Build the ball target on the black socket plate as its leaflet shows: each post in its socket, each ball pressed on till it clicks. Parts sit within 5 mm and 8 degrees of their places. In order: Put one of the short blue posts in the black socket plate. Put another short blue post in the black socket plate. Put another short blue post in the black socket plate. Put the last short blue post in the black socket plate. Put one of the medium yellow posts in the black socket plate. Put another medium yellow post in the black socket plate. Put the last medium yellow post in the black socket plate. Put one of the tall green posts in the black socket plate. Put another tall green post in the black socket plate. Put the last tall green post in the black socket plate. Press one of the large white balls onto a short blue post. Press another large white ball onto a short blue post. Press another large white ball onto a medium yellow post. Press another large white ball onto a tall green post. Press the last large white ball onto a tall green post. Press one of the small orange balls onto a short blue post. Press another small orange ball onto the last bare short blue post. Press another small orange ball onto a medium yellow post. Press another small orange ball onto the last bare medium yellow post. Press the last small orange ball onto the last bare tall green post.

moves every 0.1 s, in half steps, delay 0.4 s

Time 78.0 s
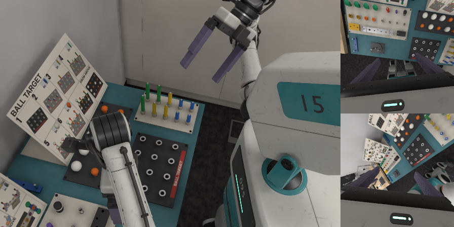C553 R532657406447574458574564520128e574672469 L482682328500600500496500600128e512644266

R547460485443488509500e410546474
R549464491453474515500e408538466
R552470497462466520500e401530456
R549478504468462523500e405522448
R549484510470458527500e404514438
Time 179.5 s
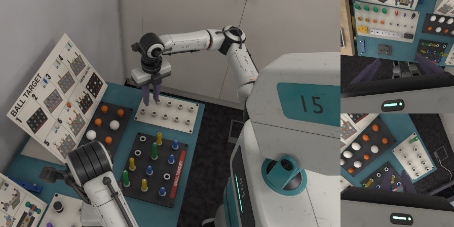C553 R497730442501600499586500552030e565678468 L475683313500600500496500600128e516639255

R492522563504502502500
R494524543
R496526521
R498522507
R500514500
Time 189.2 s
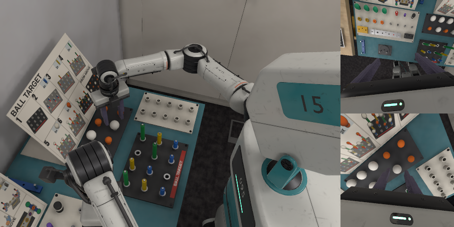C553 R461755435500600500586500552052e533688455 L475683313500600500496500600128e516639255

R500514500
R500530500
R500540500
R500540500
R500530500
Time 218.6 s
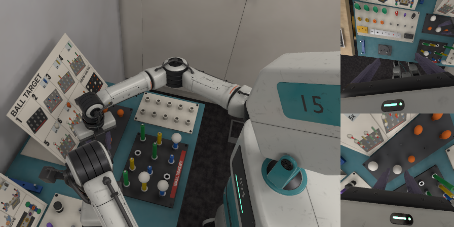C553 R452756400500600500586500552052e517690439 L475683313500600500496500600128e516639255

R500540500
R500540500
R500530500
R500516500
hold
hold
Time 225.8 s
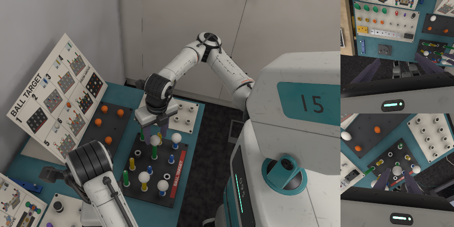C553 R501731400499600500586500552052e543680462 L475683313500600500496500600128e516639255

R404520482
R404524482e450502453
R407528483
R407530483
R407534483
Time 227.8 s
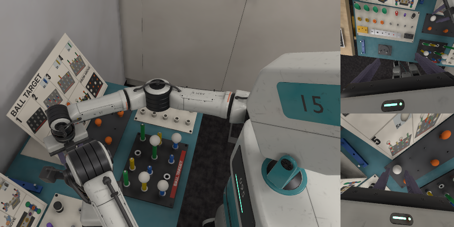C553 R431756388500600500586500552052e503687412 L475683313500600500496500600128e516639255

R500542500
R500540500
R499528498
R499516498
R500508500500502500500
hold
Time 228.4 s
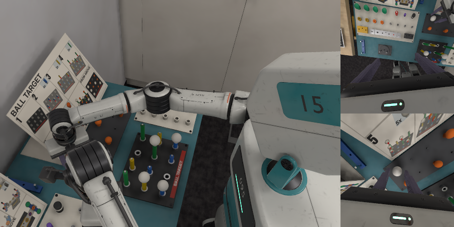C553 R431763388500600500586500552052e503691410 L475683313500600500496500600128e516639255

hold
hold
R500498500500500500460
R500498500500500500460
R500500500500500500460
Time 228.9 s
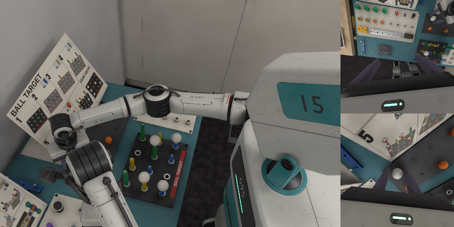C553 R431766388500600500586500551052e503692410 L475683313500600500496500600128e516639255

hold
hold
R500500500500500500490
R500494500500500500490
R500484500500500500490
R504470499
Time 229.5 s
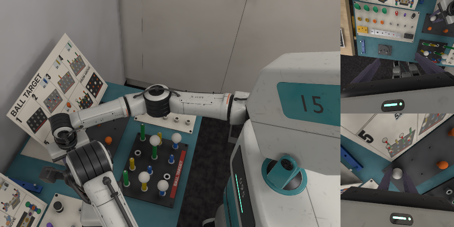C553 R431766388500600500586500551036e503692410 L475683313500600500496500600128e516639255

R516458495
R531448491
R546442487
R559440481
R567442477
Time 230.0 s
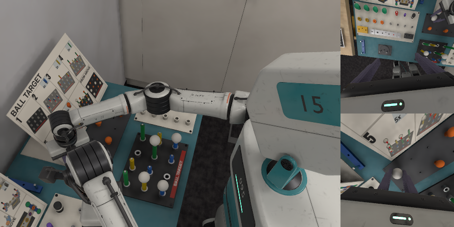C553 R432761388500600500586500551036e503690411 L475683313500600500496500600128e516639255

R571444477
R574446477
R575448476
R577450474
R577456474
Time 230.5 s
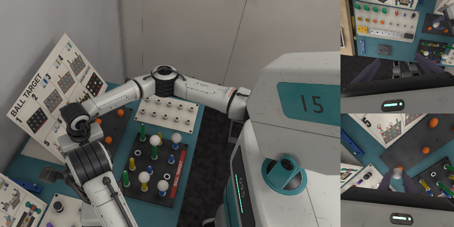C553 R447746383499600500586501551036e508686425 L475683313500600500496500600128e516639255

R575464476e512474521
R567476477e509472518
R556492481
R538506487
R518516493
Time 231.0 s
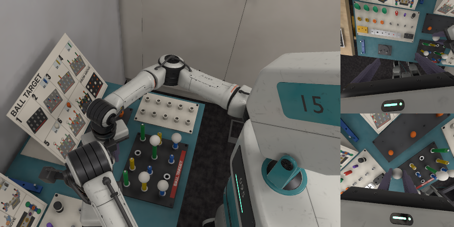C553 R467732376499600500586501551036e512682434 L475683313500600500496500600128e516639255

R505518496499498498500
R500514500
hold
hold
hold
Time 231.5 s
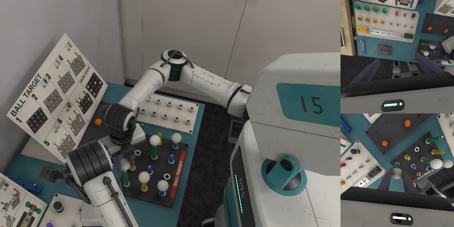C553 R478733373500600500586500551036e514679437 L475683313500600500496500600128e516639255

R500502500
R500506500
R500510500
R500510500
R500510500
R500510500
R500510500
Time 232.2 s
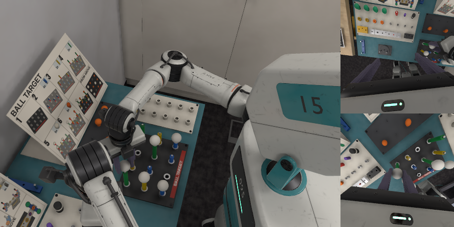C553 R478735373500600500586500552036e514681437 L475683313500600500496500600128e516639255

R500508500
R500508500
R500510500
R500510500
R500510500
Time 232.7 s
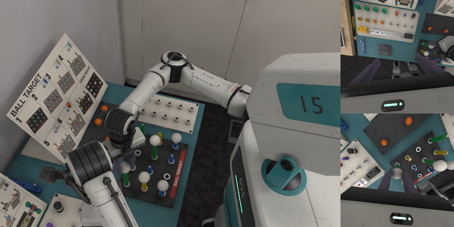C553 R478737373500600500586500552036e514682437 L475683313500600500496500600128e516639255

R500512500
hold
hold
R498500501
hold
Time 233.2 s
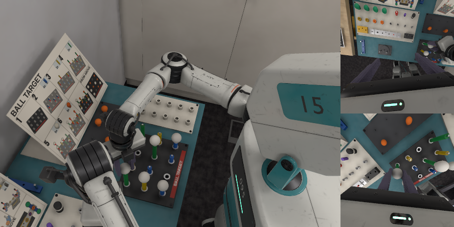C553 R478739373500600500586500552036e515682437 L475683313500600500496500600128e516639255

hold
hold
R500502500500500500516
hold
hold
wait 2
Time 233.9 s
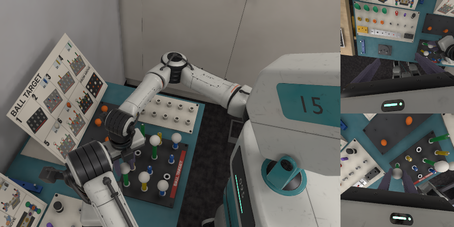C553 R478739373500600500586500552036e515682437 L475683313500600500496500600128e516639255

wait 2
R500494500
R500488500
R500472500
R497452500
R476450509
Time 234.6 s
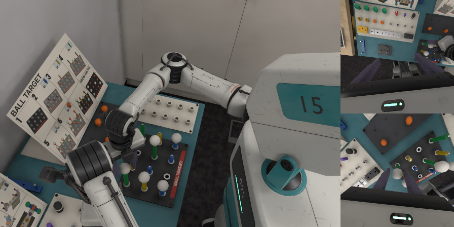C553 R478739373500600500586500552052e515683437 L475683313500600500496500600128e516639255

R448464518
R428496525
R420530528
R424554527
R430568525
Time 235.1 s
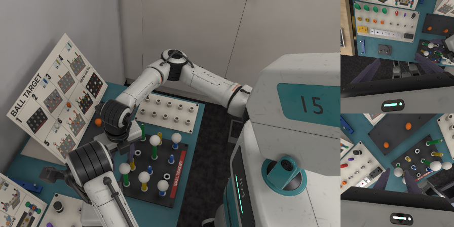C553 R472728375500600500586500552052e513678436 L475683313500600500496500600128e516639255

R442576521
R456578515
R470572511
R482562507
R493548503
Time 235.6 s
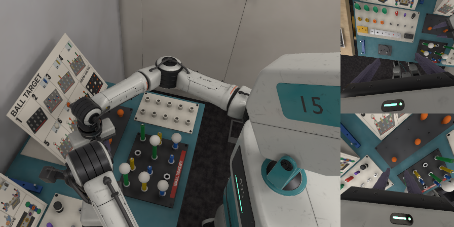C553 R453742382501600500586499552052e510683430 L475683313500600500496500600128e516639255

R497534500
R500522500
R500512500
hold
hold
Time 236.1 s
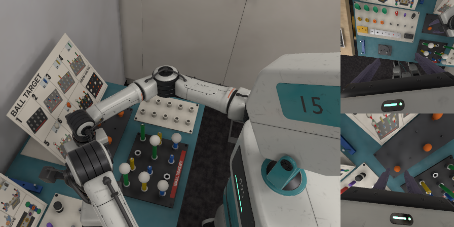C553 R448757383501600500586500552052e509688427 L475683313500600500496500600128e516639255

R500514500
R500526503
R500534503
R500534500
R500526497
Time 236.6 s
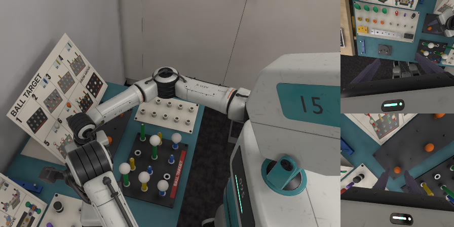C553 R448760383500600500586500552052e509690427 L475683313500600500496500600128e516639255

R499514498
hold
R500502500
hold
hold
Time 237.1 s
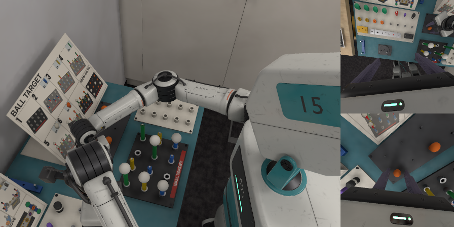C553 R448767384500600500586500552052e510693427 L475683313500600500496500600128e516639255

R500500500500502500460
R500500500500502500460
R500500500500500500460
hold
R500500500500500500460
R500500500500500500474
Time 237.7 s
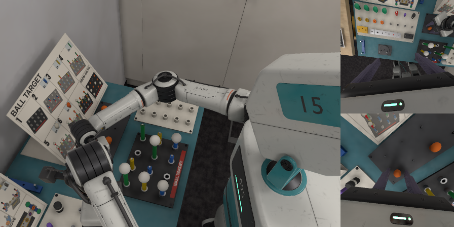C553 R448768384500600500586500551052e510694427 L475683313500600500496500600128e516639255

R500498500
R500488500
R503474500
R514460504
R528450506
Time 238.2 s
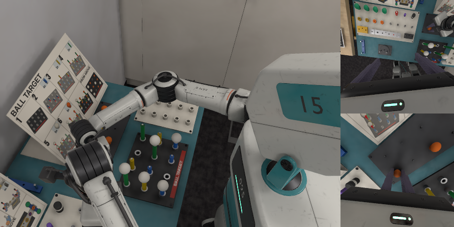C553 R448768384500600500586500551025e510694427 L475683313500600500496500600128e516639255

R543440509
R554434510
R567434513
R572432514
R578436514
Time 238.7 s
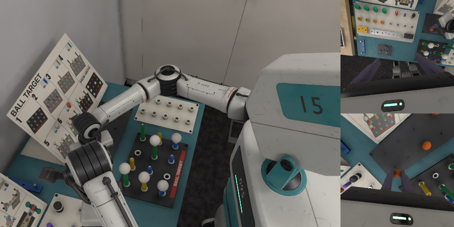C553 R454756385499600500586501551025e512689433 L475683313500600500496500600128e516639255

R581438515
R584442515
R585446516
R588454517e540476537
R591458517
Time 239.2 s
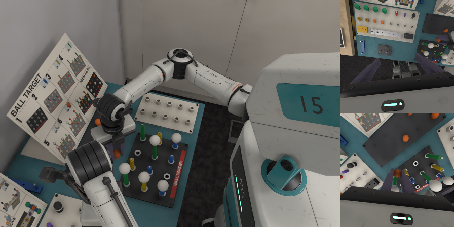C553 R472739388499600500586501551025e520684443 L475683313500600500496500600128e516639255

R596470518
R596486518
R591512517
R582540516
R560564511
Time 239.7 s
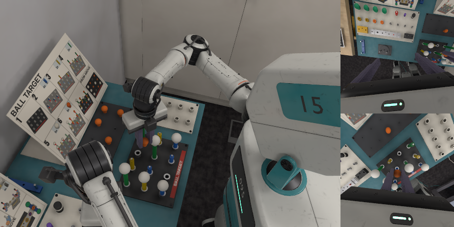C553 R499726393499600500586501551025e535677457 L475683313500600500496500600128e516639255

R536574507
R515570503
R506558501
R502542499
R500528500
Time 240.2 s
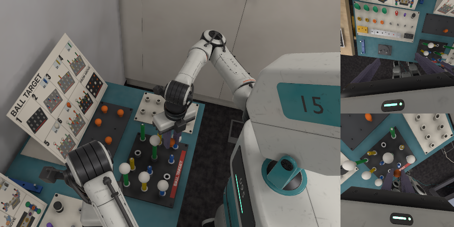C553 R517735396500600500586500551025e547679463 L475683313500600500496500600128e516639255

R498518501
R500510500
hold
R500500500
hold
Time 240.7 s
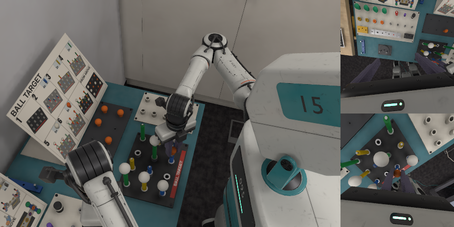C553 R518748396500600500586500551025e550683464 L475683313500600500496500600128e516639255

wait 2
R500504500
R498508501
R498512501
R500512500
R500510500
R500510500
